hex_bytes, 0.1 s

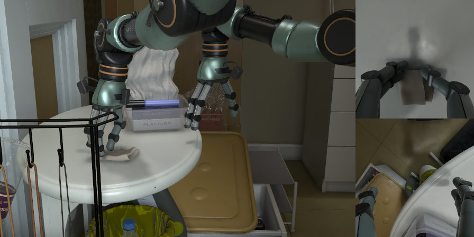R 85 273 1003, 0 100 0, -75 0 -67, 126, tips 0 -75 146, 12 74 147, -12 74 147. L -157 304 887, -15 99 -2, 44 8 89, 24, tips 0 19 145, 12 -18 146, -12 -26 147. Camera 973, 0 27 96, 100 0 0

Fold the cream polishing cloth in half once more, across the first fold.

800800800800800800000800800800800800800800800800800800800800800800C148008008008008008008007EC7FE
